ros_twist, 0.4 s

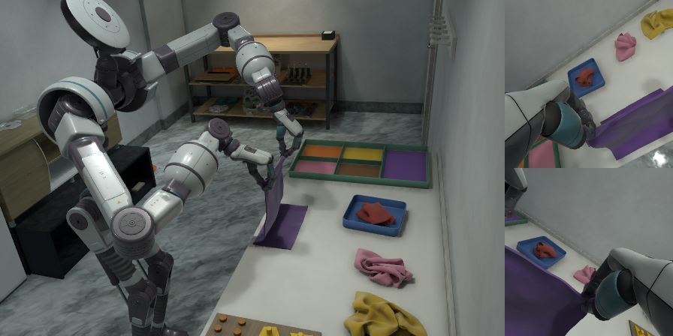R 633 -97 253, 21 -2 -98, 97 -9 21, 0, tips 20 49 153, 31 64 155, 5 61 154. L 663 149 263, -25 3 -97, -96 9 25, 0, tips 24 -58 151, 30 -67 153, 6 -61 154. Base. Camera 917 -1452 1024, -21 87 -45, 98 20 -7

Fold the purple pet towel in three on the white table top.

right_twist: {linear: {x: 0.062, y: -0.007, z: -0.060}, angular: {x: 0.00, y: -0.07, z: 0.00}}
right_gripper: {position: 0.000}
right_thumb: {thumb_x: 0.000, thumb_y: 0.000, thumb_z: 0.000}
right_index: {index_x: 0.000, index_y: 0.000, index_z: 0.000}
right_middle: {middle_x: 0.000, middle_y: 0.000, middle_z: 0.000}
left_twist: {linear: {x: 0.059, y: -0.006, z: -0.059}, angular: {x: 0.00, y: -0.06, z: 0.00}}
left_gripper: {position: 0.000}
left_thumb: {thumb_x: 0.000, thumb_y: 0.000, thumb_z: 0.000}
left_index: {index_x: 0.000, index_y: 0.000, index_z: 0.000}
left_middle: {middle_x: 0.000, middle_y: 0.000, middle_z: 0.000}
cmd_vel: {linear: {x: 0.000, y: 0.000}, angular: {z: 0.000}}
